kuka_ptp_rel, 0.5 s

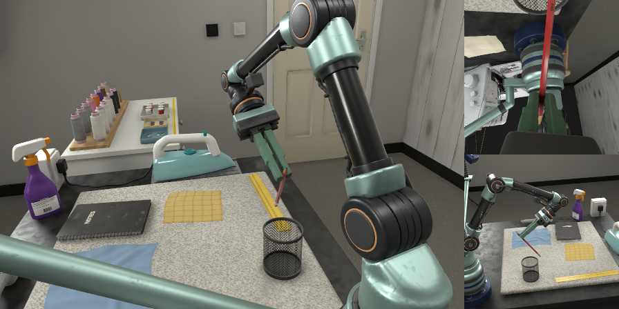R joints -14 28 91 117 13, 257 65 1020, -80 -20 -56, 12 -98 18, 6. Camera -256 231 1293, 90 -14 -40, -17 -99 -4

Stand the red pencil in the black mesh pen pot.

PTP_REL {A1 2.83, A2 -0.53, A3 7.16, A4 1.81, A5 -6.49}
GRIP(0.3)
